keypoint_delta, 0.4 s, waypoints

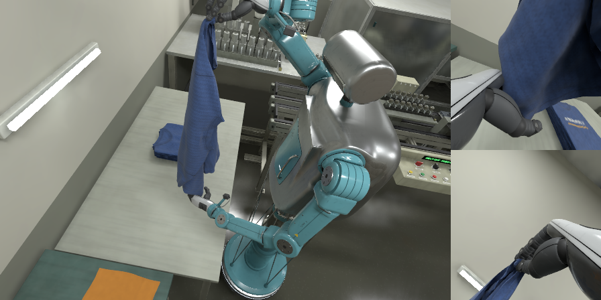R -5 223 648, -77 64 -2, -64 -77 -1, 0, tips 12 38 124, 22 48 125, 5 51 124. L 4 989 661, -5 35 94, 100 0 6, 35, tips 15 -20 125, 21 -71 125, 4 -70 126. Base. Camera 1219, 9 73 68, 99 -13 0

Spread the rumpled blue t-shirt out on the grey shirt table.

R500500499500501501500501501t507530486i496481490m500492496 L500500500484500499516500501t500491500i500508500m500510500 B500500500
